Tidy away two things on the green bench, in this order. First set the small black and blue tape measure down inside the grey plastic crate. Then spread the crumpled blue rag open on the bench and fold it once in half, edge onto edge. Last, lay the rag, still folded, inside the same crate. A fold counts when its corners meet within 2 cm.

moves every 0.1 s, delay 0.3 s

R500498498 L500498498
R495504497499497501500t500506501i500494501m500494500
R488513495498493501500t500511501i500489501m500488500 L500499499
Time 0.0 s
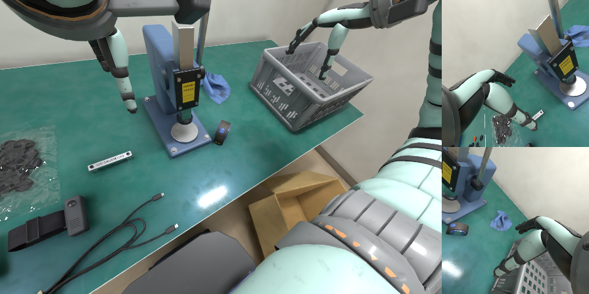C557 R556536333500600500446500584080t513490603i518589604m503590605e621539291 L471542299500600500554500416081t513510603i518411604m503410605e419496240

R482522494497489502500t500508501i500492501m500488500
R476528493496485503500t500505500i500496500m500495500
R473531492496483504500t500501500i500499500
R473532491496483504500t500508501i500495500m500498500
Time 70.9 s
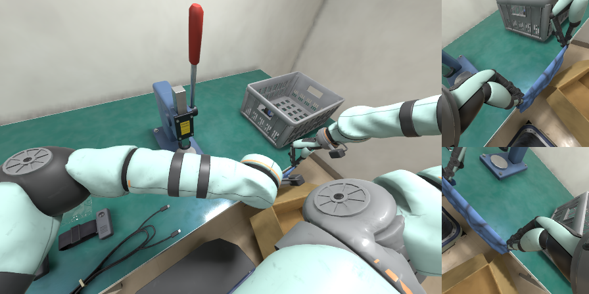C552 R578604318509594468437531571000t513537605i519542606m504542605e608501273 L539604293543588481522469408000t511465604i519459605m504466603e452552271

R500528498501499499500 L500528497501501500500
R498525501 L498526501501501501500
R494520507501500499500 L494521506501500501500
R490511514 L490512513501499502500
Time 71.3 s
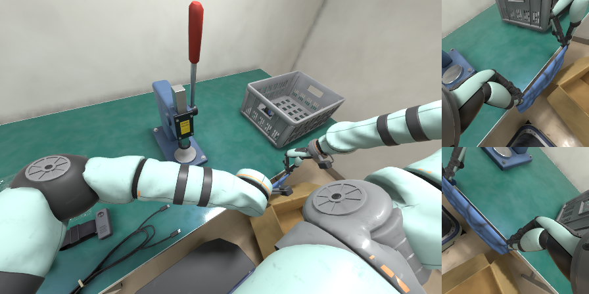C552 R578616317509594467437531571000t513537605i519542606m504542606e609506282 L540616292543588480522469408000t511465604i519459605m504465603e453557270

R487503519502501500500 L486503519502500502500
R485499520503501500500 L485500521502500502500
R485499520 L485499521501500502500
R485499521502500500500 L485499521501500503500
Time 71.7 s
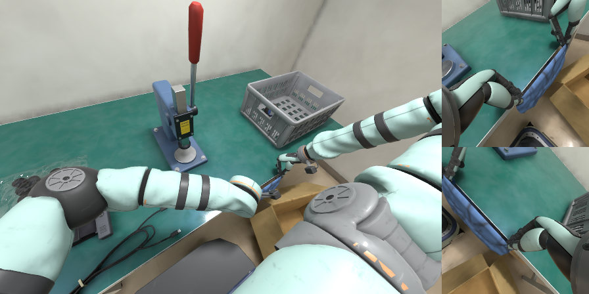C552 R576626321510594468437531571000t513537605i519542606m504542606e607512294 L537626295542589481523470407000t511465604i519459605m504465603e453563269

R485499521503500500500 L486499521502500503500
R486499521 L486499521502500502500
R486499520502500500500 L486499520502500502500
R486500518503500500500 L487500518502500503500
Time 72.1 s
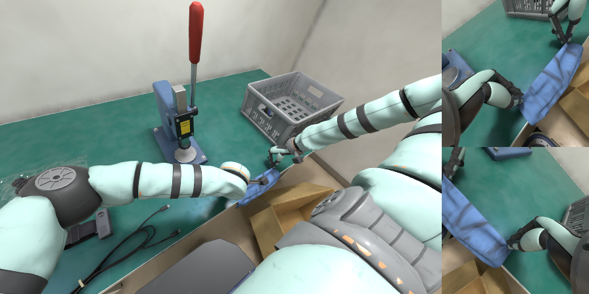C552 R569626330510595470437529572000t513537605i519542606m504542606e604514300 L531626305538591483523472407000t511465604i519459605m504465603e450563269

R488500516 L488500517502499503500
R489500515502500500500 L489500516502499502500
R489501515503501500500 L489501515502500502500
R490501514 L489501514502500503500e504498500
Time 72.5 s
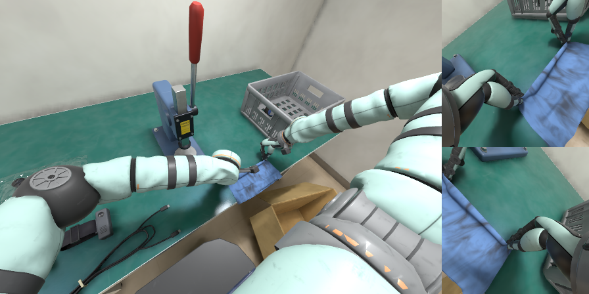C552 R563627340510596473438527573000t513537605i519542606m504542606e605520303 L525627314535593485524475406000t511465604i519459605m504465603e449562269

R491500512502500500500 L491500512
R495499506 L495499506501500501500
R498499501
hold
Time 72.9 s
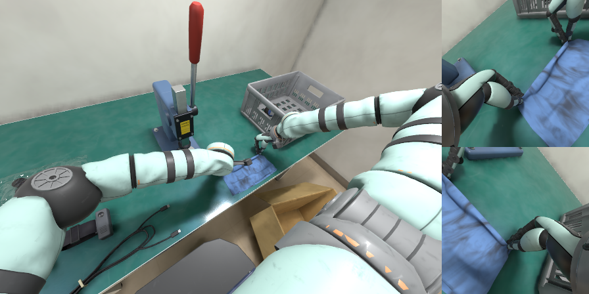C552 R558628347510596476438525574000t513537605i519542606m504542606e609530304 L520628322531594487525479406000t511465604i519459605m504465603e449562269

hold
R500497498t504533482 Lt505471484i496521488
Rt503523489i498486493m500495496 L500497499t504480490i497513493m500500499
R500497499t500501498i500501499m499506499 Lt502499498i499497499m499489502
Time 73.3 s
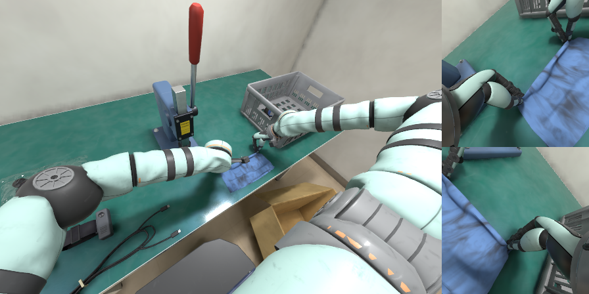C552 R557629349510597477438524575000t513537605i519542606m504542606e610534305 L519629324530594488526479406000t511465604i519459605m504465603e450562269

R500497499t500488500i500509500m499511500 L500497498t501513501i500486501m499480503
Rt500483499i500516500m500513500 Lt501516501i499486500m499483503
R500496498501501500500t501483499i499514499m500512500 L500497499t501517501i498486499m500486502
R501486499502504501500t500492499i500507499m500506500 L499493499t500507500i499494499m500493500
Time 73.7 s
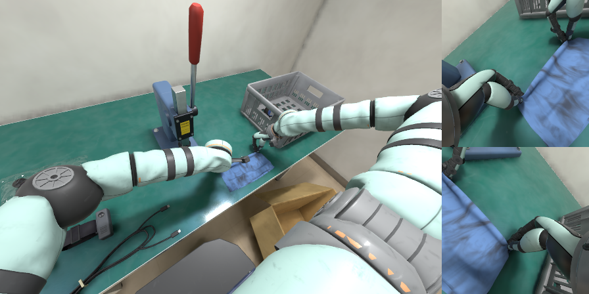C552 R557628349510597477438524575000t512535604i518546606m503547605e610533304 L519628324530594488526479406000t512465603i519453605m504458603e450562269

R501476500503508501500t500499501i500499500m500501501 L498487498501500501500t500501500i500499500m500496500
R501478497504512501500t500496501i500503501m500504501e482466500 L497483497502500501500
R502485493503516500500t500495500i500505500m500505500 L496481496503500501500
R502490492503518499500i500505500 L494480493503501501500
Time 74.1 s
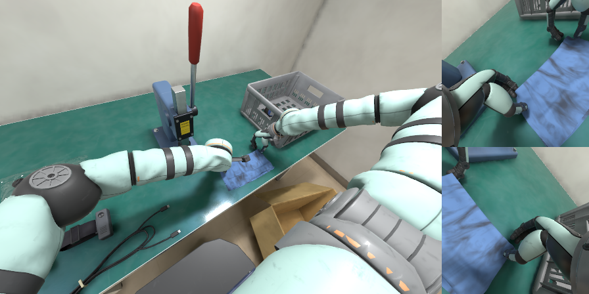C552 R557625349508597478441522578024t513521604i518558605m503558605e608529304 L518626324530595488526480406024t513480604i518442605m503444605e449562269

R502493492504518499500 L491480490502503502500
R502495492504518500500t500499500 L488482486502505503500
R502495492503518499500 L485482482503506504500
R502495492503518499500 L483483480503506504500
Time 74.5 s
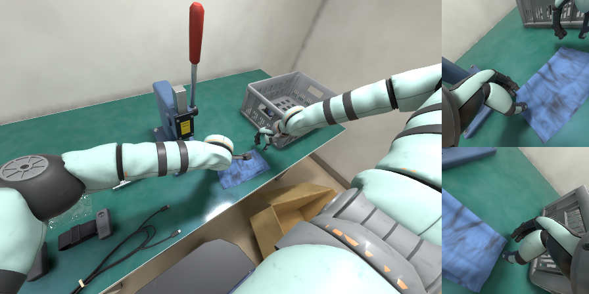C552 R558619348504598482462518591032t513517604i518562605m503562605e603516303 L516619322528595491525484404023t513479604i518443605m503443605e446557269

R502495492504518499500 L483483480503506504500
R503495492504518499500 L483483480502507504500
R503495492503519499500 L483483480502507504500e482481495
R502495491503518499500 L483483480502506505500e483481494
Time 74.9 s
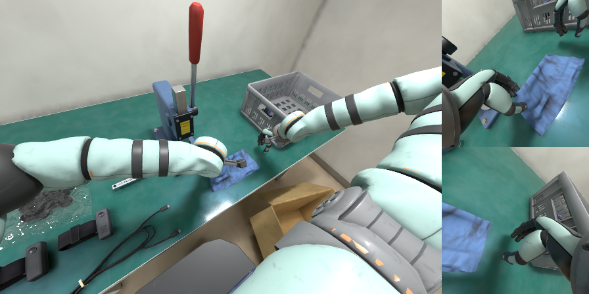C552 R559618345501599487488513598034t512516604i518562605m503563605e603515301 L510611315522597494517490402023t513478604i518443605m503443605e437550269

R502495492503518498500 L484483480502506505500e483484493
R502495492503518498500 L484483480503506504500e484485493
R502495492503518499500 L485485481502506504500
R502495492504518499500 L487487484501505503500
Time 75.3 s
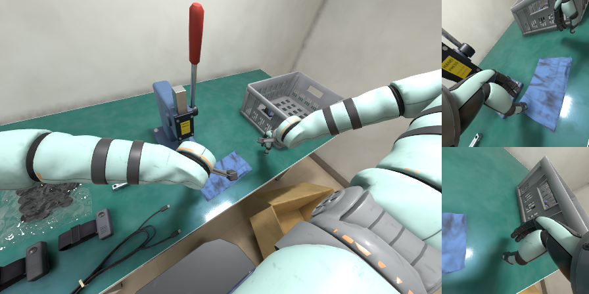C552 R560616342499600492516508598034t512516604i518562605m503563605e604516302 L502605307516599496508495400023t513478604i518443605m503443605e428543266

R502495492504517498500 L489488487501504503500
R502496493503516498500 L492491490501503502500
R502496494502514499500 L495494493501502502500
R501497496502508499500 L497496496
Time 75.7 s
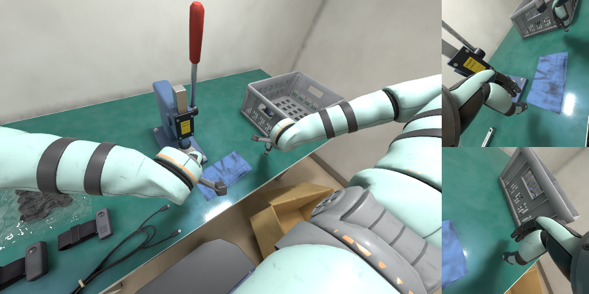C552 R561614339499600497542503591034t512516604i518562605m503563605e606520303 L496598300511599499500499400023t513478604i518443605m503443605e421536263

hold
R500498499500500500500
hold
hold
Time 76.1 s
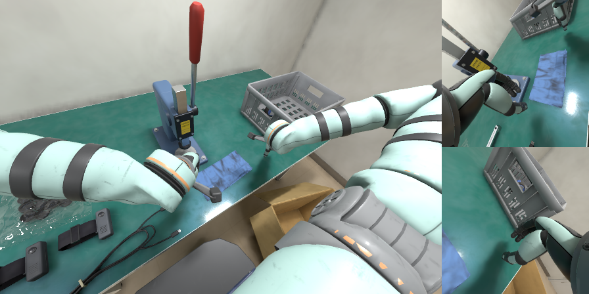C552 R562614338500600501557499582034t512516604i518562605m503563605e607527304 L494596298508600500498500400023t513478604i518443605m503443605e419533261

R490501497500498500500t500499500i500501500m500501500
R478504496500495500500
R467507495500492500500
R460510494500490500500
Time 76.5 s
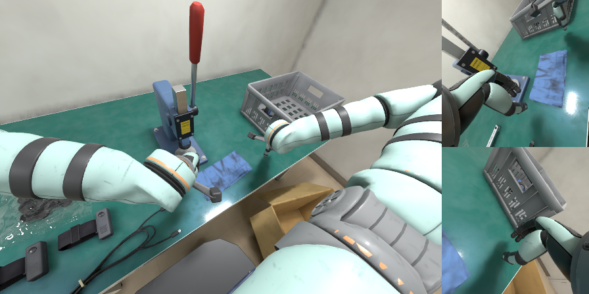C552 R561614338500600500556500583034t512516604i518562605m503563605e608527305 L494596298508600500498500400023t513478604i518443605m503443605e419533261

R458512494500490500500
R462513494501491500500
R473516495501494500500
R484519496500497500500
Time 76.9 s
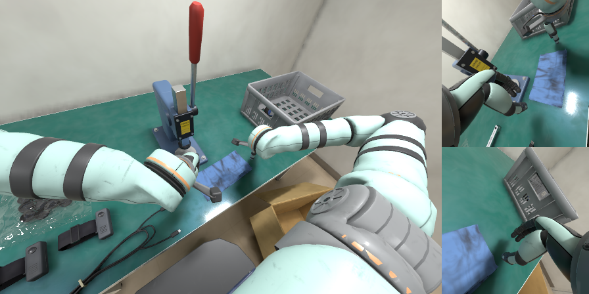C552 R544619336500600500544500590035t512515604i518563605m503564605e606558311 L494596298508600500498500400023t513478604i518443605m503443605e419533261

R492518497
R495515498
R498509499
hold
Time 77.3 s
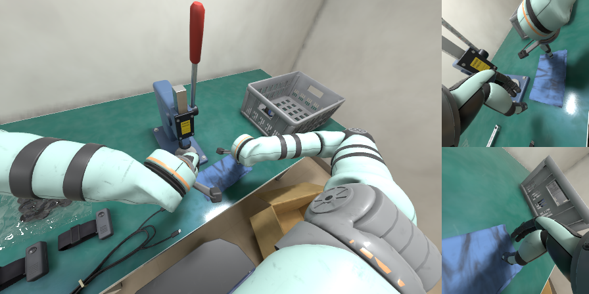C552 R536626335501600500539500592035t512515604i518563605m503564605e601570313 L494596297508600500498500400023t513478604i518443605m503443605e419533261

hold
hold
R499497498
R499494498500499501500
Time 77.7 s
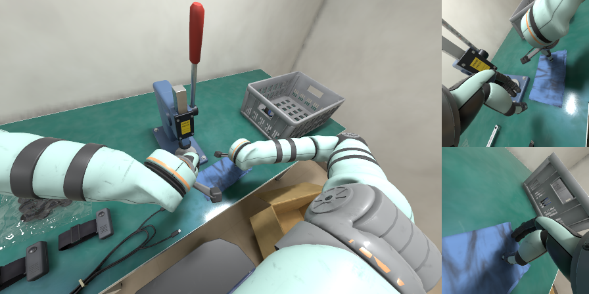C552 R535629335501600500539499592035t512515604i518563605m503563605e599574313 L494597298508600500498500400023t513478604i518443605m503443605e419533262

R497495497500497501500
R495497495500496501500
R496502495
R499505498500499500500
R500503499
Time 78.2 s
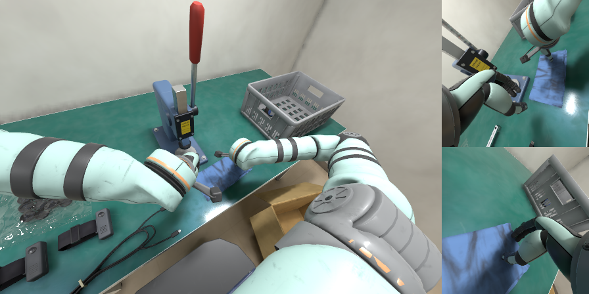C552 R534628334500600500537500593035t512515604i518563605m503563605e600573313 L494597298508600500498500400023t513478604i518443605m503443605e419533261

hold
Rt500505500i500495500m500496500
hold
Ri500495500
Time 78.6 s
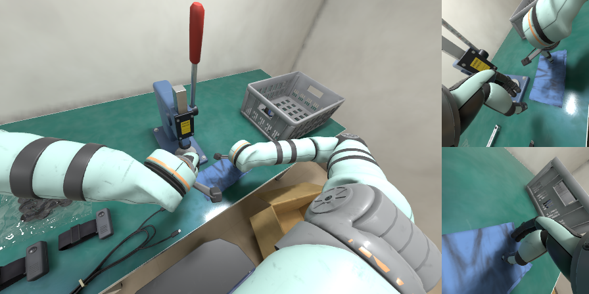C552 R533629334500600501534500594035t512515604i518563605m503563605e599574313 L494597298508600500498500400023t513478604i518443605m503443605e419533262

Rt500504500i500495500m500496501
Rt500504500i500495500
Rt500504500i500495500m500496501
Rt500504500i500495500m500496500
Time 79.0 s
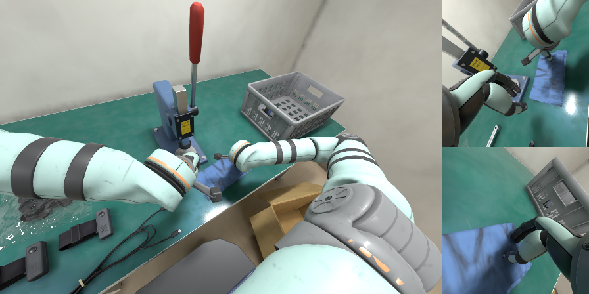C552 R533629334500600500534500594028t512518604i518559605m503560604e599574313 L494597298508600500498500400023t513478604i518443605m503443605e419533262

Rt500504500i500495500m500496500
Rt500504500i500495500m500496500
Rt500505500i500495500m500496501
Rt500505500i500495500m500496501
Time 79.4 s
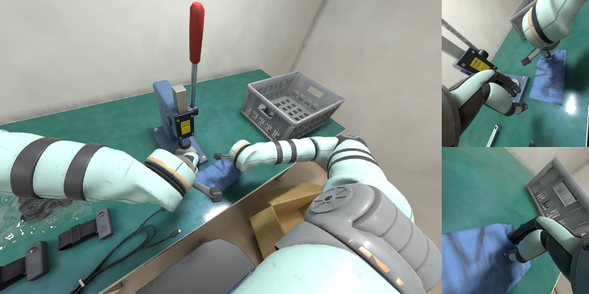C552 R534629334500600500534500594020t512522604i518554605m503555605e599574313 L494597298508600500498500400023t513478604i518443605m503443605e419533262

Rt500505500i500494500m500496500
Rt500505500i500494500m500495500
R500502498t500505500i500494499m500495500
Rt500506499i500494498
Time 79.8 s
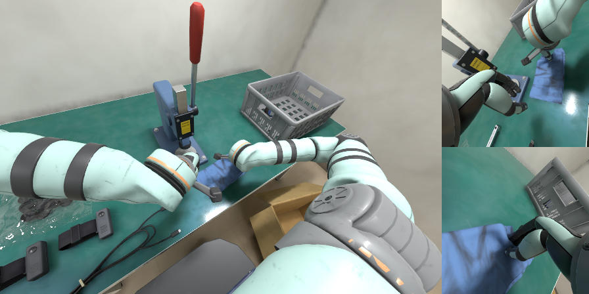C552 R533629334499600500534500594010t512526605i518548606m503549605e599574313 L494597298508600500498500400023t513478604i518443605m503443605e419533262

Rt500507499i500495498m500495500
Rt500502500m500495500
Ri500499500m500495500
Rt501509497i499497499m500498499
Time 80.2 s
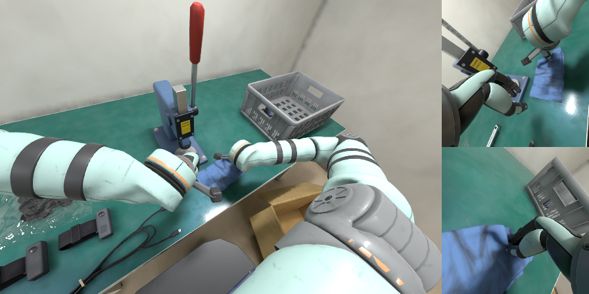C552 R533629334499600500534500594001t512529605i518542605m503544605e599574313 L494597298508600500498500400023t513478604i518443605m503443605e419533262

Rt502522492i498488495m501495497
Rt504532484i497481490m501491494
Rt504535482i497479489m501489494
hold
hold
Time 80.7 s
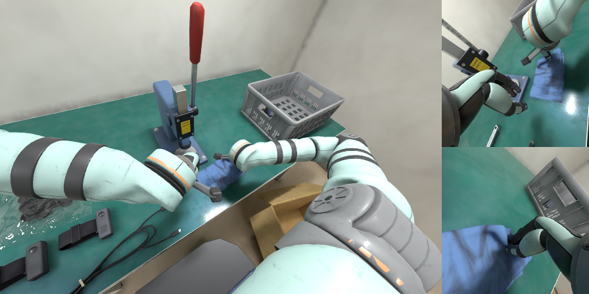C552 R533629334499600500534500594000t513531605i518541605m504541605e600574313 L494597298508600500498500400023t513478604i518443605m503443605e419533262

hold
R502493501
R505484504500499500500
R506477506t505534482i497479488m500489493
R507473506501498499500
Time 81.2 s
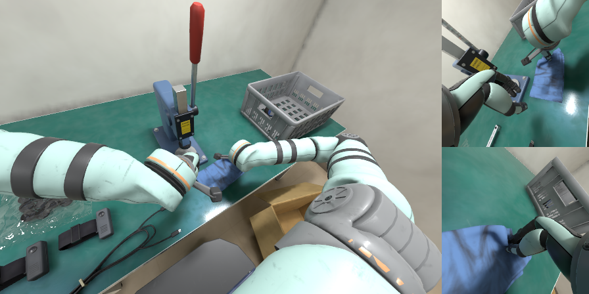C552 R533629334499600500534500594000t513531605i518541605m504541605e600574313 L494597298508600500498500400023t513478604i518443605m503443605e419533262

R508470507502499498500
R509468508503500498500
R510467509504500499500
R510469509504500499500
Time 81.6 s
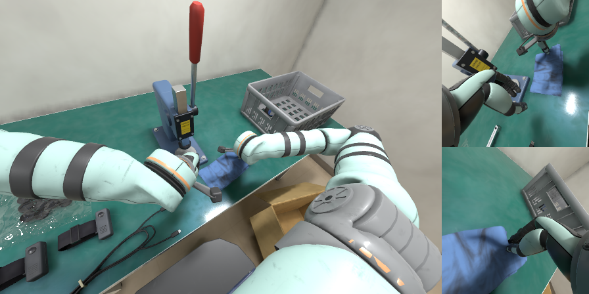C552 R536621336500600500532500595000t512532605i518541605m504541605e602565313 L494596297508600500498500400023t513478604i518443605m503443605e419533261

R508475507504500498500
R505482505
R503490502
R501496500501500500500
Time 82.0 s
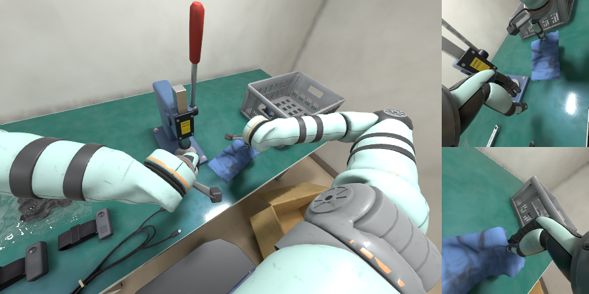C552 R541606341502600506532493594000t512532605i518542605m504541605e606548312 L494596298508600500498500400023t513478604i518443605m503443605e419533261

hold
hold
hold
R502487501502500499500
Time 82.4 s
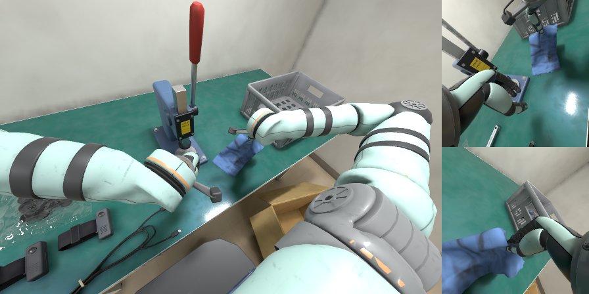C552 R542603342503600508532492594000t512532605i518542605m504541605e606545311 L494596298508600500498500400023t513478604i518443605m503443605e419533261

R506473505505500498500
R509461508507501497500
R511454509509502497500
R512450511509502496500
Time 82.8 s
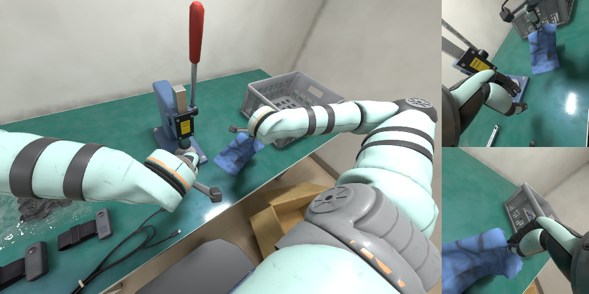C552 R543600343504599510532489594000t512532605i518542605m504541605e606544311 L494596297508600500498500400023t513478604i518443605m503443605e419533261

R513449512509503496500
R514450514509505496500
R514451515509507495500
R515452516509509494500
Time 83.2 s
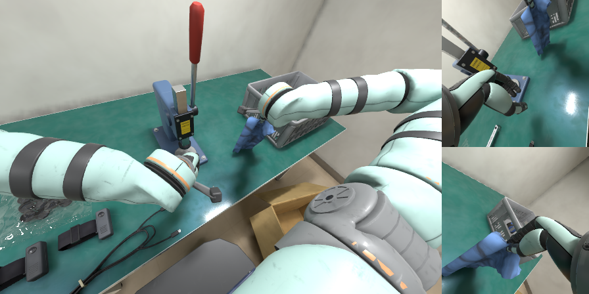C552 R548580349509597523534476591000t512533605i518542605m504541605e606524304 L494596298508600500498500400023t513478604i518443605m503443605e419533261

R516453518509511494500e497493498
R519455520508513495500e495495501
R522459521507514495500e492492501
R525469523506514495500e492494503
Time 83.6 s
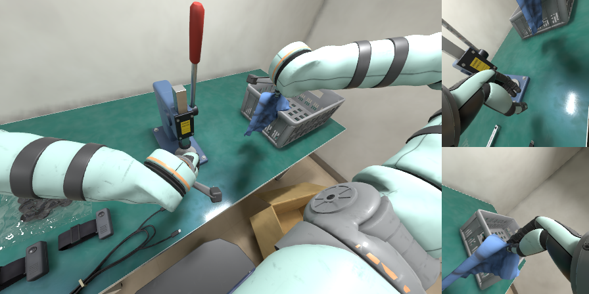C552 R554559357520592534541461582000t512533605i518542605m504541605e604510296 L494597298508600500498500400023t513478604i518443605m503443605e419533261

R529479525504514497500e493497506
R532489526503514498500e494501508
R533498525501514499500e494504511
R529511522499512501500
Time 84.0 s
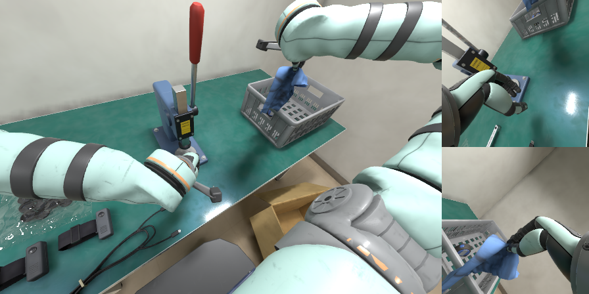C552 R565544367533588536555452569000t512533605i518542605m504541605e602506296 L494597298508600500498500400023t513478604i518443605m503443605e419533261

R523522517498509502500
R513531509498505503500
R504536501497502504500
R501538498496500504500
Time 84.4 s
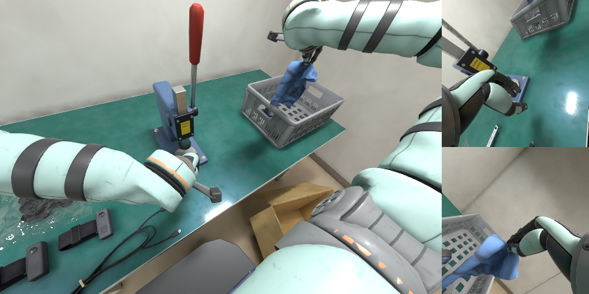C552 R578546378538588528567453557000t512533605i518542605m504541605e599508300 L494597298508600500498500400023t513478604i518443605m503443605e419534261

R501538498496500505500e497509509
R501537498496500505500e496508509
R500536498496500505500e494505508
R500529498496500504500
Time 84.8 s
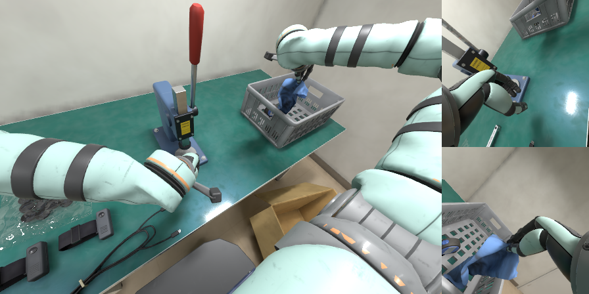C552 R580562380534591522571460557000t512533605i518542605m504541605e598511303 L494597298508600500498500400023t513478604i518443605m503443605e419533261

R500521498497500503500
R500510497
R500501497
hold
